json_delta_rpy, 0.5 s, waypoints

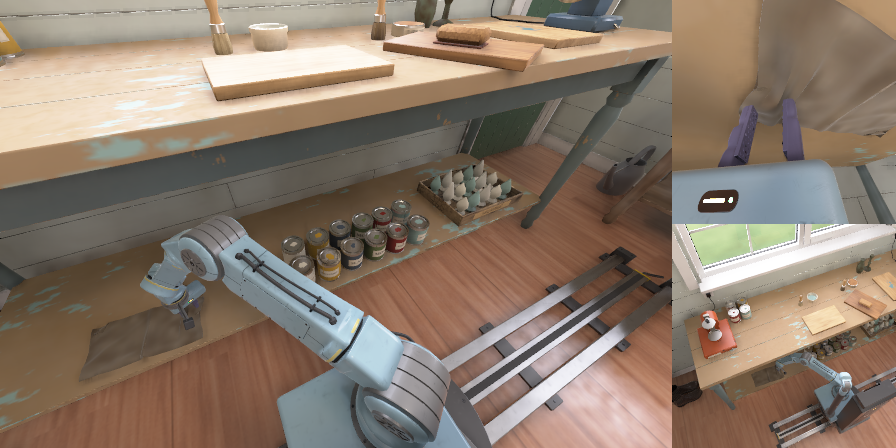R 561 422 248, 7 12 -99, -49 87 7, 31. Base. Camera 14 149 1015, 64 -31 -70, -43 -90 0

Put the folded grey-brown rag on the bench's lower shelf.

{"arm": {"position": {"x": 1.0, "y": 11.8, "z": 5.9}, "rotation": {"roll": -6.9, "pitch": 4.2, "yaw": -27.9}, "grip": 0.60}, "base": {"forward": 0.0, "left": 0.1, "turn_left": 0.0}}
